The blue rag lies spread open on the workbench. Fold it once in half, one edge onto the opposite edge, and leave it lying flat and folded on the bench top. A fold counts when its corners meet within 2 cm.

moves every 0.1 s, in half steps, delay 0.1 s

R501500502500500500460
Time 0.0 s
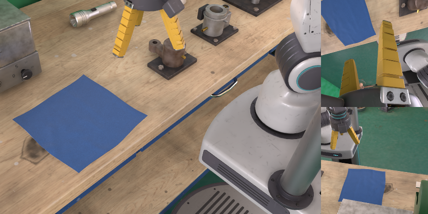C546 R501608399500600500569500573101e566533401

R493508492500494500460
R482520478500484500460
R468534463500476500460
R460542449500468500460
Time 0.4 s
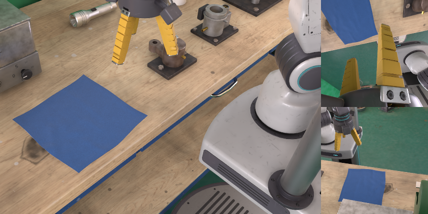C546 R500610397500600500565500576093e564534401

R456548443500464500460
R455550441498462501460
R455550441498462501460
R453548442498462501460
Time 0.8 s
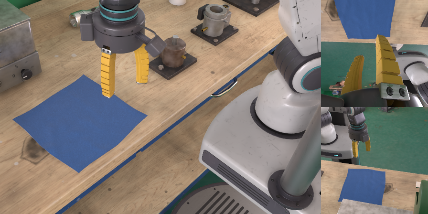C546 R489621383501600500540499592056e552538396

R453548442499462503466
R453550442499462503500
R455550441498462501500
R455550441500462500500
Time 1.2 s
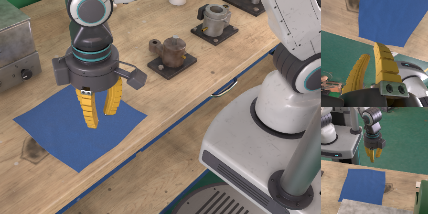C546 R479632369500600500512500599021e539546389

R460542449498468501500
R470532462499476503500
R483518480499486503500
R494506494
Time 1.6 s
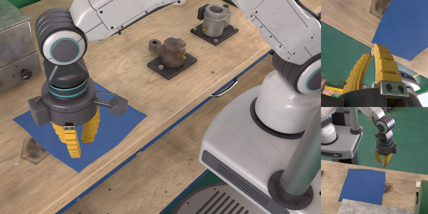C546 R471641359501600500490500600019e530556381

hold
R501498502500500500500
hold
hold
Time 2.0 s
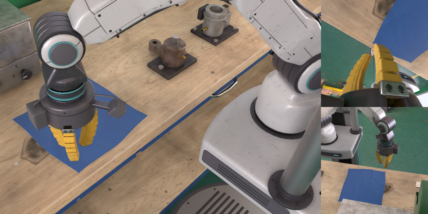C546 R471641359500600500489500599019e529557381

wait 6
R500498504
hold
hold
R501502502
R501518502
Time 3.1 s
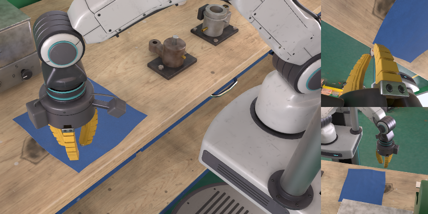C546 R470641359500600500489500599019e529557381

R501536502
R501554502
R501562502
R501554502
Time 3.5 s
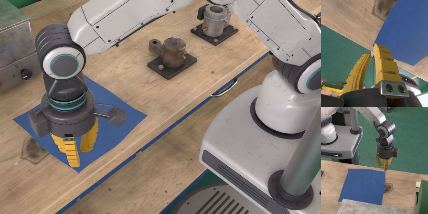C546 R471648359501600500489500599019e527559380

R501540502
R499526503
R501518502
R501508502
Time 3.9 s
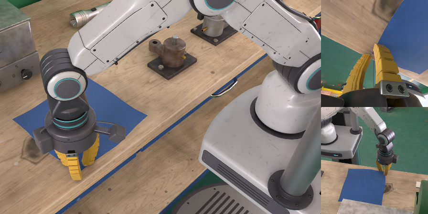C546 R470658359500600500489500599019e524563379

hold
hold
R501502502500500500480
R501504502
hold
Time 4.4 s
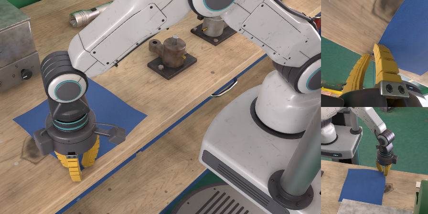C546 R470658359500600500489500599019e524563379

hold
hold
hold
hold
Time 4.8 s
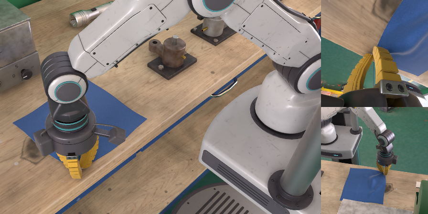C546 R470659359500600500489500599004e524563379

hold
hold
hold
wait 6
R502494503
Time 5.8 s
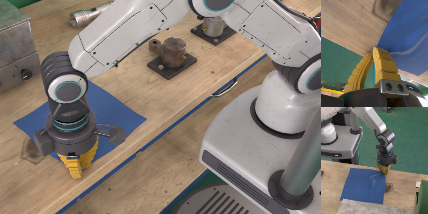C546 R470659359500600500489500599002e524563379

R501482506
R501466513500504500500
R503454521500512500500
R507448531500518500500
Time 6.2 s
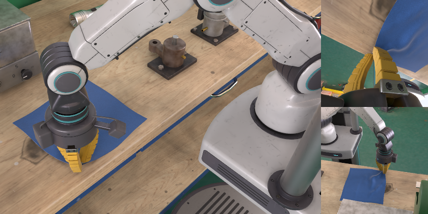C546 R471654360500600500491500600002e525561380

R510446540500522500500
R514450550500524500500
R516460558500526500500
R517472562500528500500
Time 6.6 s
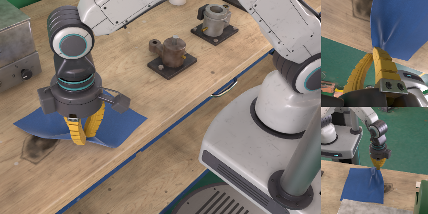C546 R473643369500600500508500600001e530554385

R519484566500528500500
R518498569500530500500
R516512570499534498500
R513520560499530498500
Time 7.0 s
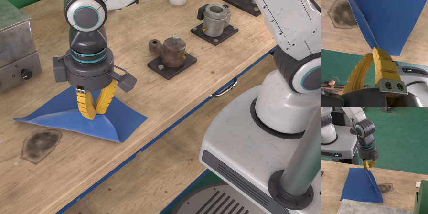C546 R477641384500600500530500595001e535549393

R509520546500524500500
R507512526500514500500
R504504511500506500500
hold
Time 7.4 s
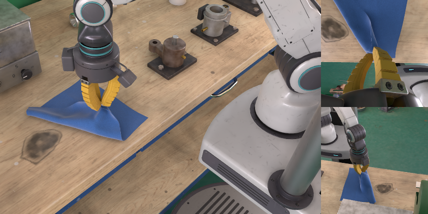C546 R478644391500600500544500590001e535548397

hold
hold
hold
hold
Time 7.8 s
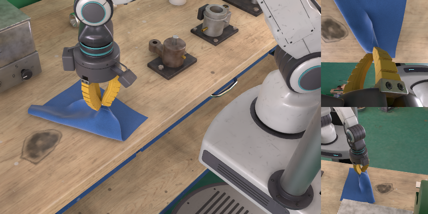C546 R478644392500600500545500589001e535548397

hold
hold
R499500503
hold
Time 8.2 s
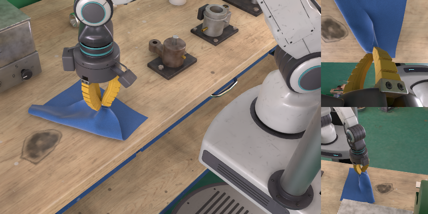C546 R478644392500600500545500589001e535548397

hold
hold
R504508511500508500500
R508516521500518500500
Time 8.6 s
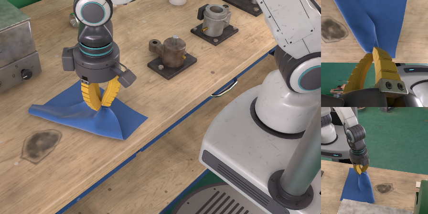C546 R478644392500600500545500589001e535548397

R515522528500526500500
R523522530500532500500
R533514527500536500500
R537508519500536500500
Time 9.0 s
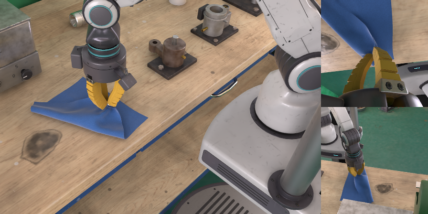C546 R482649398500600500563500578001e535548400

R534504510500536500500
R527504502500536500500
R520504498500536500500
R516504495500536500500
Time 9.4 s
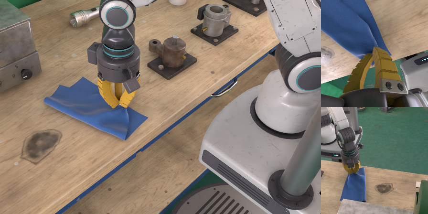C546 R489650399500600500582500558001e539545401

R512506493500538500500
R510506494500536500500
R507504496499530498500
R505502497500524500500
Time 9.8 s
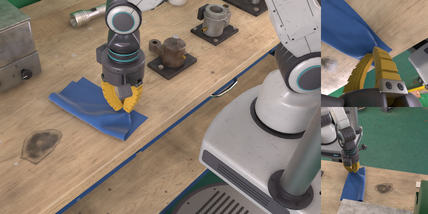C546 R491651397500600500594500534001e539545400

R503502498500514500500
R503500501
hold
hold
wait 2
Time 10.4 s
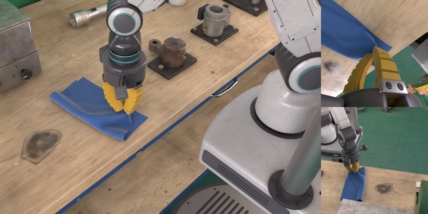C546 R491652397500600500597500525001e540545400

hold
R504502500500508500500
R509502499500514500500
R511502498500518500500
R510502497500518500500
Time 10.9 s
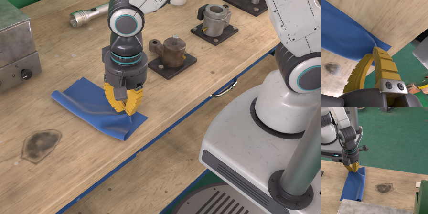C546 R493652397500600500598500519001e540545399

R506502499
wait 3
R501500502
hold
hold
R501500502500500500535
hold
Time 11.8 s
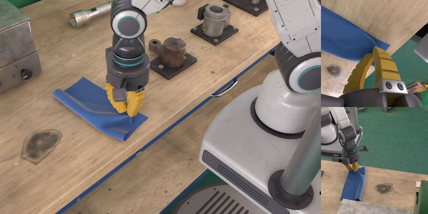C546 R493652396500600500599500513001e540544399

hold
hold
hold
hold
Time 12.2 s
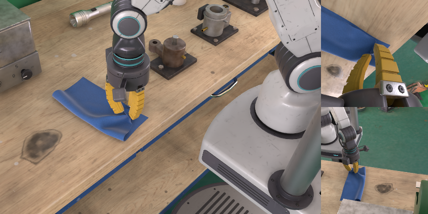C546 R493652396500600500599500513023e540544399

hold
hold
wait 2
R504504502500496500500
R509512504500486500500
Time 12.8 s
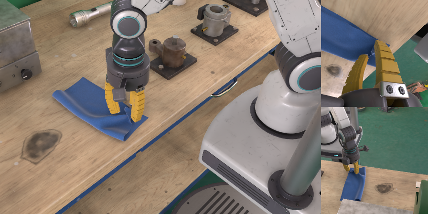C546 R493652396500600500599500513036e540544399

R523518507500484500500
R541516510
R549508512
R549504512
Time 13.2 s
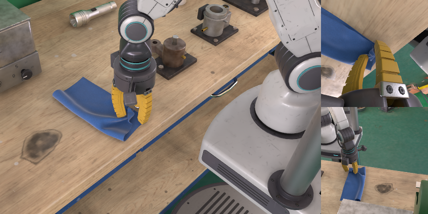C546 R498656397501600500598499521036e541544400

R544502511
R538500509500500500500
R531500509
R526502508
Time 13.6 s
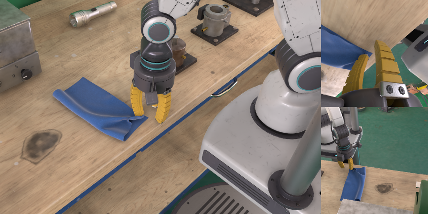C546 R507656399500600500598500521036e546541401

R519506505
R509508504
R505508504
hold
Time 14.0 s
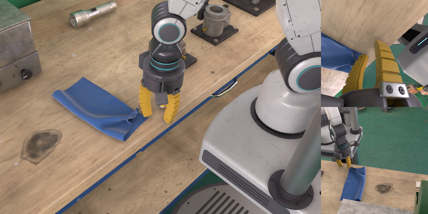C546 R512657400500600500598500521036e547540401

hold
hold
hold
R500482500
R500462500
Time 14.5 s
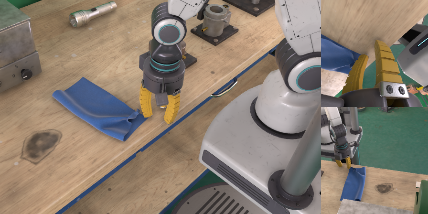C546 R512657400500600500598500521036e547540401

R501436502
R499416503
R498410501
R497418502
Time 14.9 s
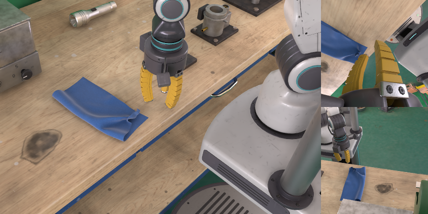C546 R512642400500600500598500521036e558536401

R497440502
R497462502
R497482502
hold
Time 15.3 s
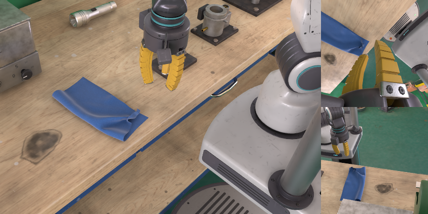C546 R511631400500600500598500521036e566533402

hold
hold
R501500502
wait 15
R494514501
R486530499
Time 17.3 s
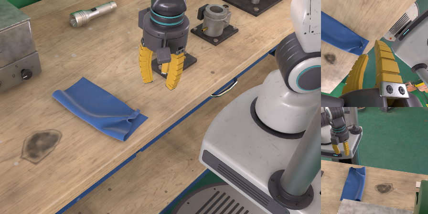C546 R511631400500600500598500521036e566533402

R476544496
R471550494
R466552495
R466550495
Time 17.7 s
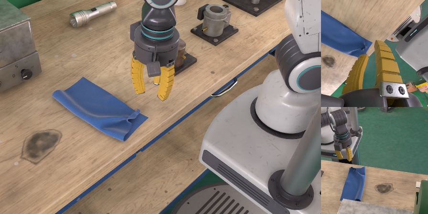C546 R506639398501600500598499521036e557536401

R472540496
R480528498
R490514499
hold
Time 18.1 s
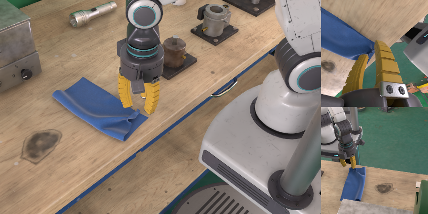C546 R500648397501600500598499521036e547540400

hold
hold
hold
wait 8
R499510503
